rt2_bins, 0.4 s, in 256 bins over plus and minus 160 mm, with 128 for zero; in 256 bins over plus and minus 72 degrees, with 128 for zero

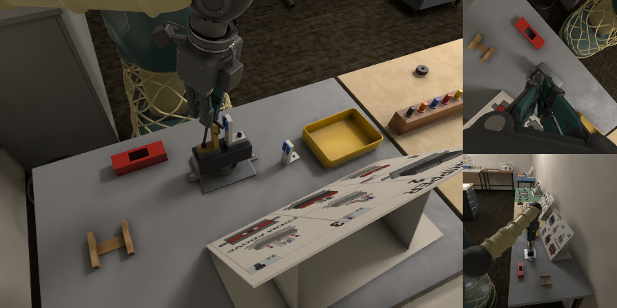R 692 -22 197, -11 -12 -99, -57 82 -4, 4. Camera 1069 -88 601, -55 17 -81, 30 96 0

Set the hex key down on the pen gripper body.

0 122 123 128 136 121 128 255
